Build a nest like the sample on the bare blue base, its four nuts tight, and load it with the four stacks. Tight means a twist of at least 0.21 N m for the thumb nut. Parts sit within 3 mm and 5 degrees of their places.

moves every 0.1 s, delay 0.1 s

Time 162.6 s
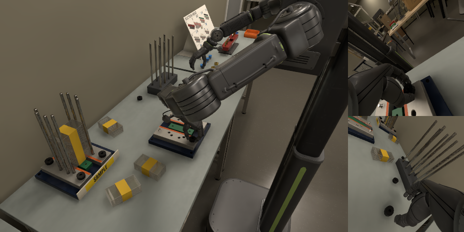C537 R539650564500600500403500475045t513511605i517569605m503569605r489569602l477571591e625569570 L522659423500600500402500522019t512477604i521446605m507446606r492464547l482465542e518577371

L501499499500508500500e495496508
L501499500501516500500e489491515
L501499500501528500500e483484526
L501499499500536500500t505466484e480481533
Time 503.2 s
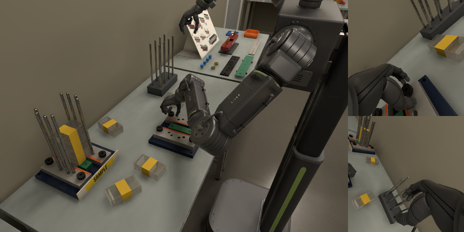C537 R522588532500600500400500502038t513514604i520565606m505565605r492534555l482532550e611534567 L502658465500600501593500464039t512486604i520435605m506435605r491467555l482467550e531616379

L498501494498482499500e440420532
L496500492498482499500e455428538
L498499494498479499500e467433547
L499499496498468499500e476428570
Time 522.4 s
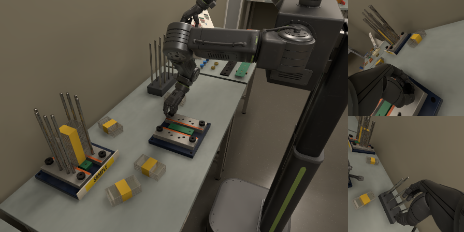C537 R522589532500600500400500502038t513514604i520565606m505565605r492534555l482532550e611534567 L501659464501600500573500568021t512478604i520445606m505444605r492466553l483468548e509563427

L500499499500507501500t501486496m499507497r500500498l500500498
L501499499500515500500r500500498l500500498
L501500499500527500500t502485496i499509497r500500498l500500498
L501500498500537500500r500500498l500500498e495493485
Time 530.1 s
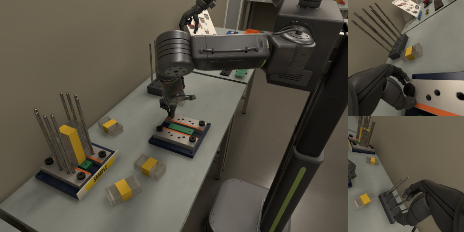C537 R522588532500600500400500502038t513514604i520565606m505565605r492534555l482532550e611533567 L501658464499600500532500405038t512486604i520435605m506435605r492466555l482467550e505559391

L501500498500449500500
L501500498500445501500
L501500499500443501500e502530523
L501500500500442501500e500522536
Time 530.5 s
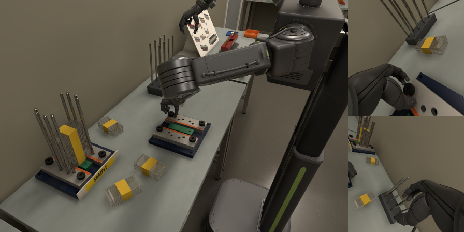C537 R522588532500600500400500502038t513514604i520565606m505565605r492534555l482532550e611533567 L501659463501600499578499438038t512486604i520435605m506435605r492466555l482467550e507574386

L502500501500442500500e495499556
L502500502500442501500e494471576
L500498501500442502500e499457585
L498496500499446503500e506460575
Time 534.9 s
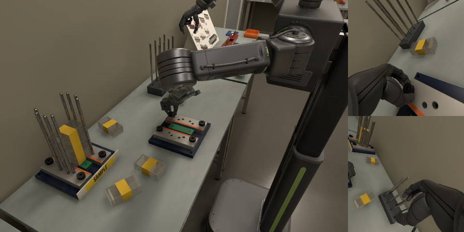C537 R522588532500600500400500502038t513514604i520565606m505565605r492534555l482532550e611534567 L501659463500600498555499416021t513477604i520444605m506444605r491464547l482465543e506567387

L499499499501531500500
L499499499500526500500
L499499499500522500500
L500499499500521500500
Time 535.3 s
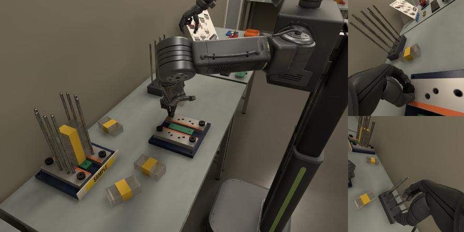C537 R522589532500600500400500502038t513514604i520565606m505565605r492534555l482532550e611534567 L501659463499600499521500402021t513477604i520444605m506444605r491464547l482465543e505561389

L500499500501520500500
L500499500501518500500
L500499499500516500500e499494513
L499500499499515500500e499502505
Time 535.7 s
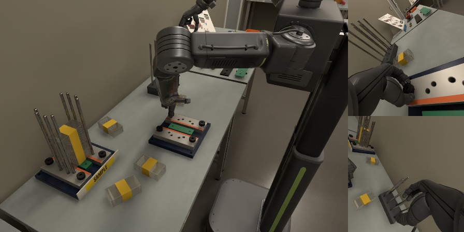C537 R522588532500600500400500502038t513514604i520565606m505565605r492534555l482532550e611534567 L501659463499600501498501400021t513477604i520444605m506444605r491464547l482465543e505557394

Re498496499 L500500499499517500500t498484495r500499500e500506502
Re498502500 L500500499499521500500e500508502
L500500499500524500500
L500499500500529500500
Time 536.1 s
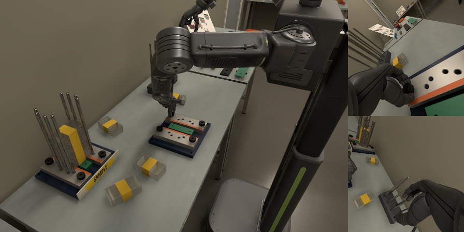C537 R522589532500600500400500502038t513514604i520565606m505565605r492534555l482532550e611533567 L501659463499600500476500403021t512477604i520444605m506444605r491464547l482465543e504558395

Re498501500 L500499500501534500500e500520505
L500499500501540500500e501528504
L500499500500545500500e502533508
L500500500500549500500e502529522
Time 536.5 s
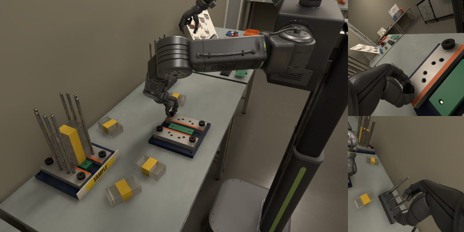C537 R521588532500600500400500502038t513514604i520565606m505565605r492534555l482532550e611534567 L501659463500600501438500421021t512477604i520444605m506444605r491464547l482465543e504563396

L500500500500551500500e502522534
L500499500500550500500
L500499501500544500500
L500499501500534500500t501484495
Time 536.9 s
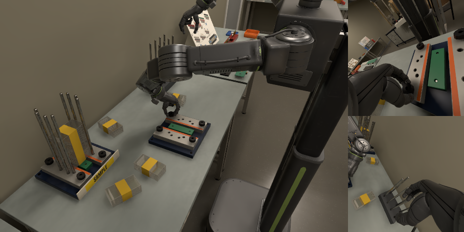C537 R522589532500600500400500502038t513514604i520565606m505565605r492534555l482532550e611534567 L500659463500600501405500469021t511477604i520444605m506443605r491464547l482465543e505571405

L501499501500520500500
L501499500
hold
Lt501485496m499509497
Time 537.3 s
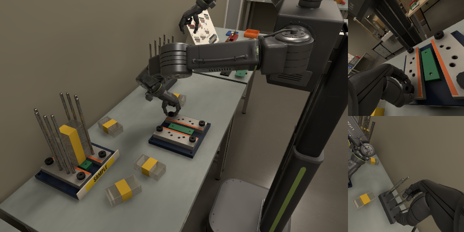C537 R522588532500600500400500502038t513514604i520565606m505565605r492534555l482532550e611534567 L500659464500600500400500492021t512477604i520444605m506443605r491464547l482465543e506573412

Lt501487496i499506498m499508497
hold
Lt500491498i499505499m500506498
Lt500496499i500502499m500503499
Lt500501500i500500501m501500500
Li500499500m500499500
Lt500501500i500498500m500498500
Lt500502500i500498500m500498500
Lt500504500i500496500m500496500
Lt500507500i499494500m500494500r500502502l500500502
Lr500501502l500501503
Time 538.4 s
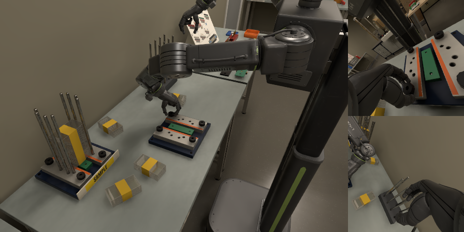C537 R522589532500600500400500502038t513514604i520565606m505565605r492534555l482532550e612534567 L500659464500600500400500493028t512480604i520440605m505440605r491464547l482465543e506572412

Li500497500r500502505l501502505
Ll500501503
Ll500500503
Lr500500502l500500501
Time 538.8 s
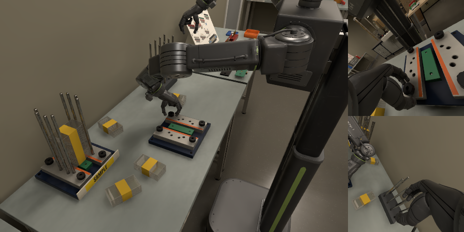C537 R522588532500600500400500502038t513514604i520565606m505565605r492534555l482532550e612534567 L500659464500600500400500493038t512486604i520435605m505435605r491466552l482467547e506572412

L501500499500493500500l500500501
L501499499500483500500r500500502l500500501
L501499499500469500500r500500502
L500499499501457500500l501501501
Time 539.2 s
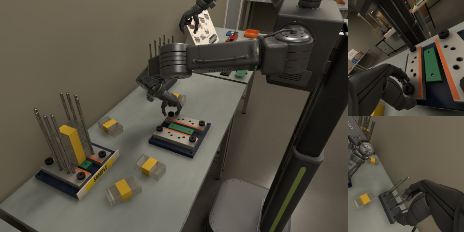C537 R522589532500600500400500502038t513514604i520565606m505565605r492534555l482532550e612534567 L500659464500600500402500481038t512486604i520435605m505435605r491466554l482467549e506572411

L501499498501449500500l501501501
L501499498501446500500
L501499498500449500500
L501499499501454500500
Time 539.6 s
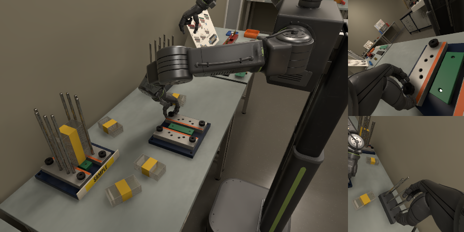C537 R522588532500600500400500502038t513514604i520565606m505565605r492534555l482532550e612535567 L500659463499600500429499430038t512486604i520435605m505435605r491466555l482467550e505569398

L502499500501462500500
L502499500501468500500
L501499500501473500500
L501499500500475500500
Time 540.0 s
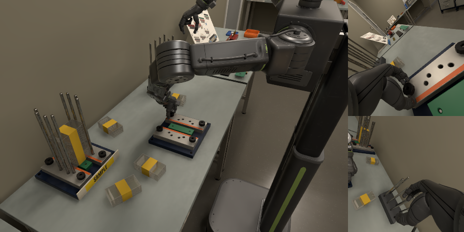C537 R522588532500600500400500502038t513514604i520565606m505565605r492534555l482532550e611534567 L500659463499600500467500406038t512486604i520435605m505435605r491466555l482468550e505564391

L501499499500479500500
L502498500501482500500
L501498501501485500500
L500499500500484500500e499491509
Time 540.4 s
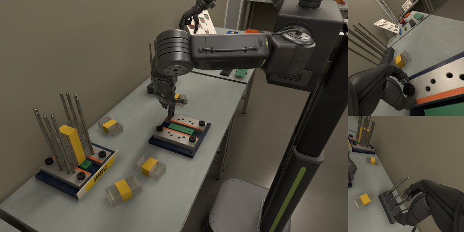C537 R522589532500600500400500502038t513514604i520565606m505565605r492534555l482532550e611534567 L501659464499600500492500400038t512486604i520435605m505435605r491466555l482468550e505559393

L500500498499481500500e500497501
L501500497499478500500e500502497
L502501497499476500500e500506494
Re498500500 L501499498500472500500e501512490
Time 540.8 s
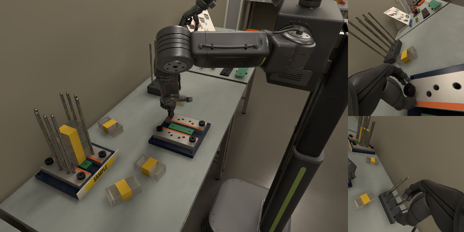C537 R522588532500600500400500502038t513514604i520565606m505565605r492534555l482532550e611534567 L501659463500600500515500401038t512486604i520435605m505435605r491466555l482468550e505557394

L501500499500467500500e502523483
L501500500500460500500e504536477
L501499499500453500500e506545481
L501499498500447500500e506543495
